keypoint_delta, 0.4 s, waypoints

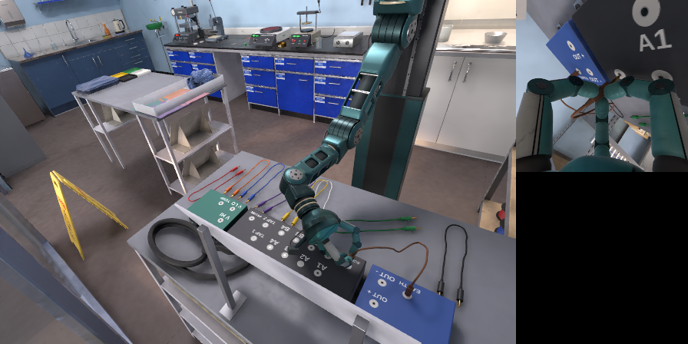R 161 594 386, 60 68 -42, 23 36 91, 11, tips 0 -14 136, 11 6 134, -13 8 136. Base. Camera 1503, -7 60 79, 99 12 0

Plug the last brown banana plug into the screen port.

R501505499501502505500499497t500501499i499500500m501498499 B500500500
